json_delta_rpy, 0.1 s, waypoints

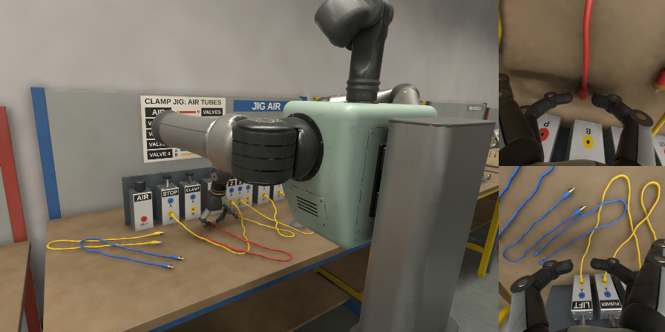R 504 -358 179, 7 0 -100, -1 100 0, 24, tips 0 -22 129, 23 101 130, 0 20 131, -23 101 131. L 625 50 14, 26 -1 -96, -16 98 -6, 25, tips 0 23 129, 23 -102 129, 0 -20 131, -23 -103 129. Base. Camera -330 537 527, 80 -55 -25, -55 -83 4

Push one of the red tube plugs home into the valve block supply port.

{"right": {"position": {"x": 0.2, "y": -0.4, "z": -0.2}, "thumb": {"thumb_x": 0.0, "thumb_y": -0.6, "thumb_z": 0.0}, "index": {"index_x": 0.0, "index_y": 1.5, "index_z": -0.6}, "middle": {"middle_x": 0.0, "middle_y": -0.1, "middle_z": -0.1}, "ring": {"ring_x": 0.0, "ring_y": 2.1, "ring_z": -1.4}}, "left": {"position": {"x": -0.9, "y": 0.1, "z": -12.9}, "rotation": {"roll": 0.3, "pitch": 0.1, "yaw": -0.3}, "grip": 0.18, "thumb": {"thumb_x": 0.0, "thumb_y": 0.1, "thumb_z": -0.1}, "index": {"index_x": 0.0, "index_y": -0.3, "index_z": -0.2}, "middle": {"middle_x": 0.0, "middle_y": 1.0, "middle_z": 0.0}, "ring": {"ring_x": 0.0, "ring_y": 0.2, "ring_z": 0.6}}, "base": {"forward": 0.1, "left": 0.5, "turn_left": 0.0}}
